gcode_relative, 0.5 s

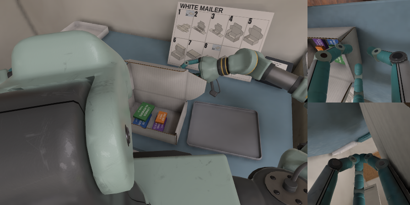R 547 -135 1019, 32 84 -43, -34 52 78, 0, tips 0 -4 147, 5 4 147, -6 4 147. L 464 138 938, 1 -37 -93, -3 93 -37, 38, tips 0 27 147, 25 -8 148, -24 -14 147. Base. Camera -14 -47 1511, 65 3 -76, -3 -100 -6

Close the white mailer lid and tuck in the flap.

T1 G91 G1 X10.3 Y51.5 Z0.2 A0.1 B0.1 C-10.4 S28.1
T2 G91 G1 X-0.2 Y0.4 Z0.1 A0.0 B0.0 C0.0 S38.2
T2 M100 (index) -1.6 -4.6 -1.5
